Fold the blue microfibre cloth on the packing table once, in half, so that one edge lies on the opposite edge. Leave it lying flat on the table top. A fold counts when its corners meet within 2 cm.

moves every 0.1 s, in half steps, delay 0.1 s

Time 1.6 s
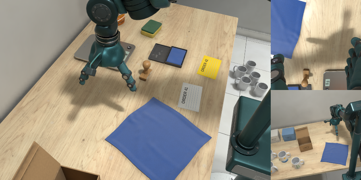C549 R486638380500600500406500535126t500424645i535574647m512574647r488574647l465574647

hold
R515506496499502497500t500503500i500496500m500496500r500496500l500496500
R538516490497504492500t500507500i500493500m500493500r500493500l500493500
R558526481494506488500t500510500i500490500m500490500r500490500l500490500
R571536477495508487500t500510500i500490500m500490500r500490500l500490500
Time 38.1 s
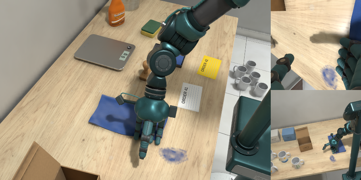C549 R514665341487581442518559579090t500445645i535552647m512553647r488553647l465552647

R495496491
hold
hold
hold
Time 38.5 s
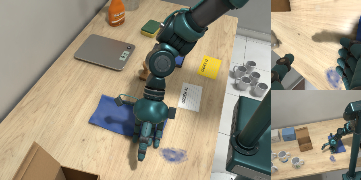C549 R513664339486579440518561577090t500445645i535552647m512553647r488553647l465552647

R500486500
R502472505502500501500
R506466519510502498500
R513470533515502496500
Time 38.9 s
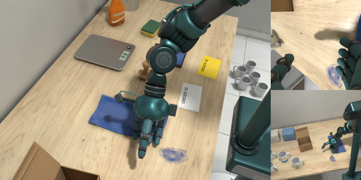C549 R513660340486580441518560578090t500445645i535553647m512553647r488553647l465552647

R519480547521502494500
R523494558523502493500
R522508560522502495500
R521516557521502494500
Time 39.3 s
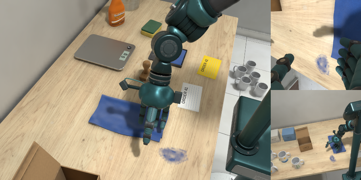C549 R517657351488588454521547585090t500445645i535553647m512553647r488553647l465552647

R519522549516502494500
R513526537515502496500
R508526524513500495500
R506524512511500496500
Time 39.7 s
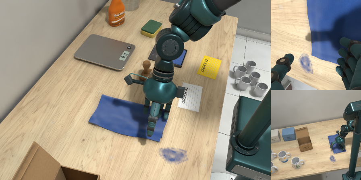C549 R521662361490593465524536590090t500445645i535553647m512553647r488553647l465552647

R505516509507500499500
R505510509505500498500
R504504511505500498500
R503502512505500498500
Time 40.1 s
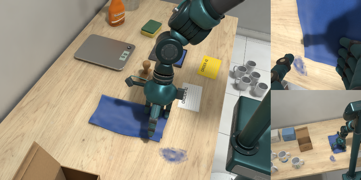C549 R522666363492595469524532592090t500445645i535553647m512553647r488553647l465552647

R504502515505500498500
R503502512504500500500
R501502507
R501500503
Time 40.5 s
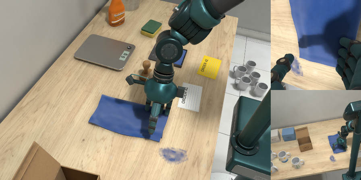C549 R522666366492596473525528593090t500445645i535553647m512553647r488553647l465552647

hold
hold
R502502505503500499500
R504502511
R503502512503500499500
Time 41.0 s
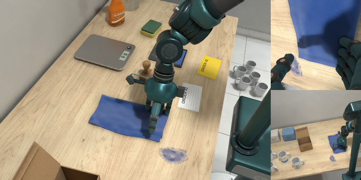C549 R523666367493596473525528593090t500445645i535553647m512553647r488553647l465552647

R503502512505500498500
R502500510
hold
hold
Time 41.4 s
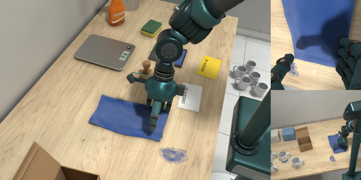C549 R523666369494597476525525594090t500445645i535553647m512553647r488553647l465552647

hold
R500488500497500501500
R495476502495500502500
R476470504
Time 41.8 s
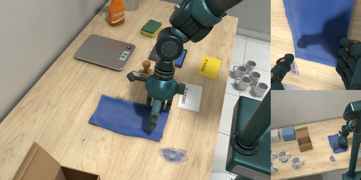C549 R523665369493597475525526593090t500445645i535553647m512553647r488553647l465552647

R457474501
R445488500
R445500500
R467502500
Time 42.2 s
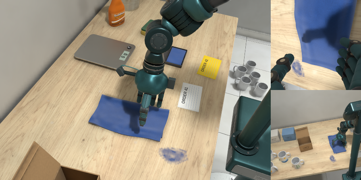C549 R514661370493596474525527593090t500445645i535553647m512553647r488553647l465552647

R489500499
hold
hold
R489514499
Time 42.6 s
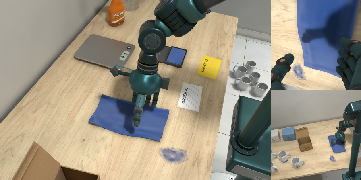C549 R511661370493596474525527593090t500445645i535553647m512553647r488553647l465552647

R480526499498500499500
R482528500497500501500
R491520500
R497514501
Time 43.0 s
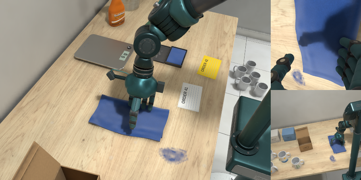C549 R508665369493596473525528593090t500445645i535553647m512553647r488553647l465552647

R500510500
R503506504501498498500
R505502507503494499500
R507502512504492500500
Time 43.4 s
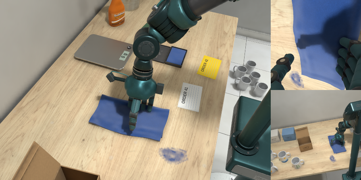C549 R508667370493596473524528593090t500445645i535552647m512553647r488553647l465552647

R507502512505490498500
R505502509
hold
hold
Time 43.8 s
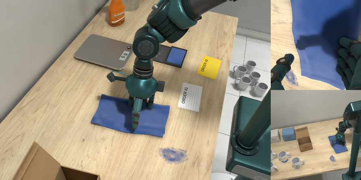C549 R509667372495597475519525595090t500445645i535552647m512553647r488553647l465552647

hold
R505502509504492500500
R509504518507486499500
R510504525507482499500
R510506529509478500500
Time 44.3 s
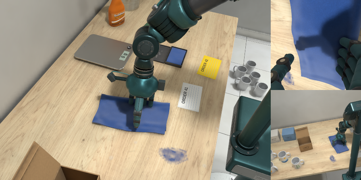C549 R510668374497597478514522597090t500445645i535552647m512553647r488553647l465552647

R513504533509478500500
R513504533507480499500
R510502529504482500500l500501500
R507502526503486499500
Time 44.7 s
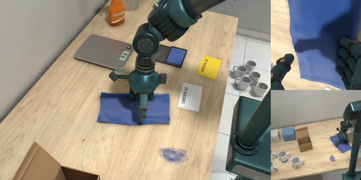C549 R513669381500599483498517599090t500445645i535552647m512553647r488553647l465552647

R504500515
R500500504500498500500
R500500500
hold
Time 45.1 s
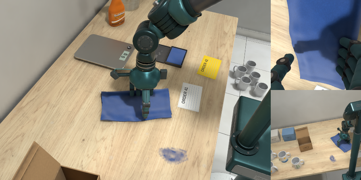C549 R514669384501599484492516598090t500445645i535553647m512553647r488553647l465553647

R500500500
R500488500503498499500
R504478502506494501500
R521476512510484503500
R541482526513472502500
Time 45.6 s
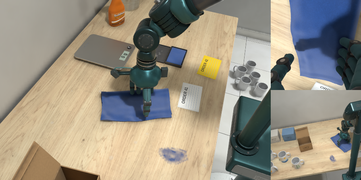C549 R514666385501599488488513598090t500445645i535553647m512553647r488553647l465553647

R552494534513466502500
R551502533513464504500
R542504527512464503500
R531504519508460502500
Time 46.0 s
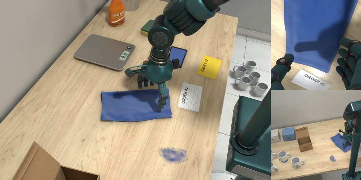C549 R525665392500600497463503593090t500445645i535553647m512553647r488553647l465553647

R517502511504438502500
R505500503502414501500
R500500500500402500500
R498500499500402500500
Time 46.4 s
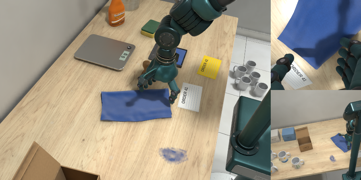C549 R528665394500600500422500563090t500445645i535553647m512553647r488553647l465553647

R500500500500400500500
R500500500500402500500
R500500500500402500500
R500502500500400500500
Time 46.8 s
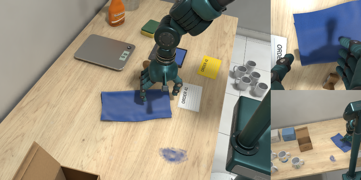C549 R528665394500600500400500493090t500445645i535553647m512553647r488553647l465553647

R500502500500402500500
R500500500500402500500
R500498500502402501500
R500500500502402501500
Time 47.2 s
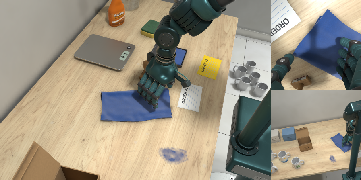C549 R528665394500600500431500427090t500445645i535553647m512553647r488553647l465553647

R500500500500400500500
R500500500500408500500
R500500500500444500500
R500500500501480498500
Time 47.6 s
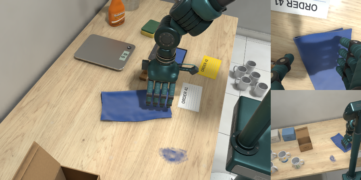C549 R528665394500600500493500400090t500445645i535553647m512553647r488553647l465553647

hold
R500500500500500500500
hold
Ri500501500
Rt500492499i500508499m500508499r500508499l500508499
Rt500476495i500524496m500524496r500524496l500521496
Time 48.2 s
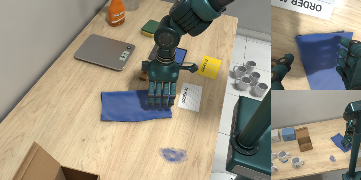C549 R528665394500600500497500400090t500445645i535553647m512553647r488553647l465553647

Rt500462487i500540488m500540488r500540488l500538489
Rt500458481i500540484m500539484r500539484l500538486
Ri500525487m500525487r500525487l500526487
Rt500481487i500514491m500514491r500513491l500515490
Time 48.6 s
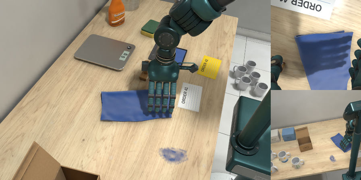C549 R528665394500600500497500400126t500417638i535589638m512589638r488589638l465587639

Rt500492493i500506495m500506495r500506495
Rt500494494
hold
Rt500499500i500498501m500499501r500498502l500499501
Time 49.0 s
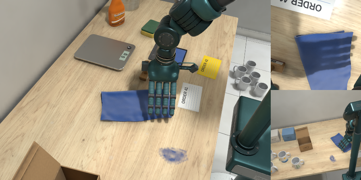C549 R528665394500600500497500400126t500401627i535602629m512602629r488602629l465601629

R499504497500498500500t500504504i500494504m500495503r500494504l500495503
R501506494500496500500t500509508i500491506m500491506r500490506l500491506
R500508491500494500500t500511510i500489507m500488507r500488507l500488507
R501508489500492500500t500512510i500488508m500488508r500489507l500489507
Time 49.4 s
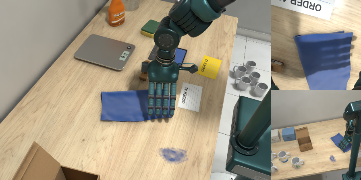C549 R528666393500600500498500400126t500401628i535597632m512597632r488596633l465597632

R501510489500490500500t500506505i500490506m500490506r500496502l500490506
R501510489500490500500t500507505m500497502r500496503l500494504
R500508491500492500500t500505503i500499500r500500501l500499500
R500508491500492500500t500508505i500499500m500499500r500499501l500499500
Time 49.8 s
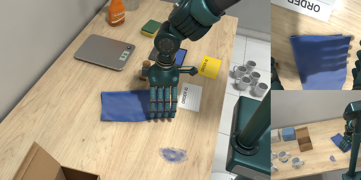C549 R528668391500600500505500400126t500410636i535585640m512585639r488587638l465585640

R500508491499494502500t500503502i500500501m500499501r500499501l500499501
R502506492499494502500t500503501i500501499m500501500r500497501l500501500
Rt500506503i500499501m500498501r500495502l500499501
R499502497t500499500r500498502
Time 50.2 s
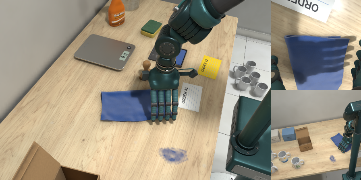C549 R528669389500600500510500401126t500415639i535585640m512586639r488586639l465585640

Rt500498499m500498501r500500501
R500500500
R500502500
R500512500
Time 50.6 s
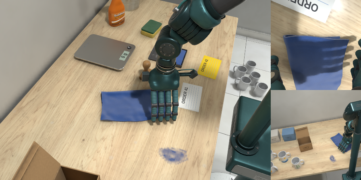C549 R528670389499600500511500401126t500415639i535584641m512584640r488584641l465584640

R500522500501500498500
R501522503
R500518504
R499510506
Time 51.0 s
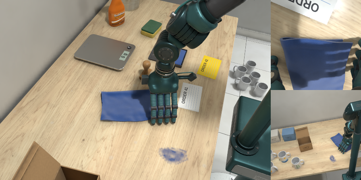C549 R528674389500600500511500401126t500415639i535584641m512584640r488584641l465584640

R500504509
R501500512500498500500
R502500510500496500500
R502498510500496500500
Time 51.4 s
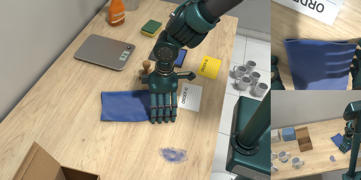C549 R528674391500600500512500401126t500415639i535584641m512584640r488584641l465584640

R502498510500496500500
hold
R502500501
hold
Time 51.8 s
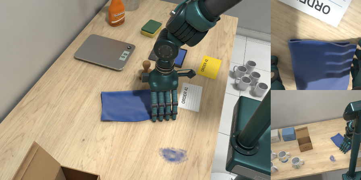C549 R528674393500600500514500401126t500415639i535584641m512584640r488584641l465584640

R500500500
hold
R500500496
R501498489
R502494487
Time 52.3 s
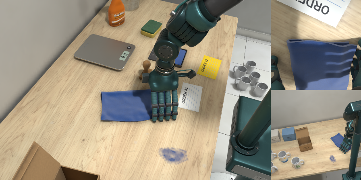C549 R529674392500600500514500401126t500415639i535584641m512584640r488584641l465584640

R501488489
R500476496
R500468500
R502478501
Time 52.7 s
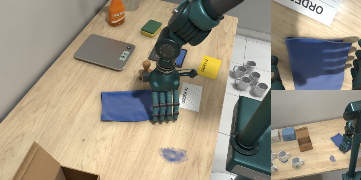C549 R529670390500600500514500401126t500415639i535584641m512584640r488584641l465584640

R500494500
hold
hold
R496470505495500502500
R489440508489500504500
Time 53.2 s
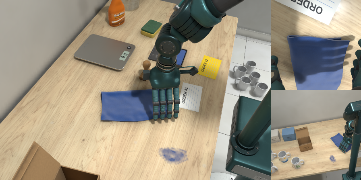C549 R529668390500600499514499401126t500415639i535584641m512584640r488584641l465584640

R479424512489500504500
R468424516492500503500
R448430524500500500500
R432442529505500498500
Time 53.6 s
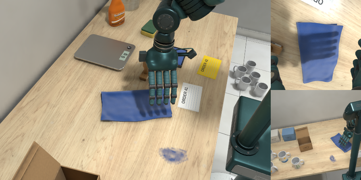C549 R523652393498600493514494401126t500414639i535584641m512584640r488584641l465584640

R419454534509500495500
R415462537511500496500
R429474532
R448484526
